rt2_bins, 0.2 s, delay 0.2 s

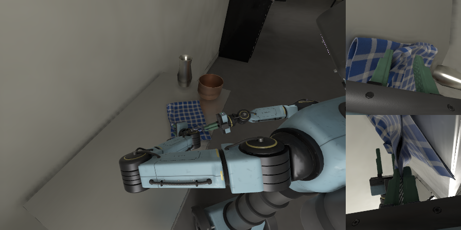R 388 146 52, 13 95 -28, -48 -19 -86, 3. L 433 318 54, 79 13 -59, 61 -11 79, 33. Camera -74 482 743, 65 -20 -73, -30 -96 -1

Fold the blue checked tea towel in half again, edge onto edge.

0 128 128 128 128 128 128 255 117 130 129 128 128 128 179
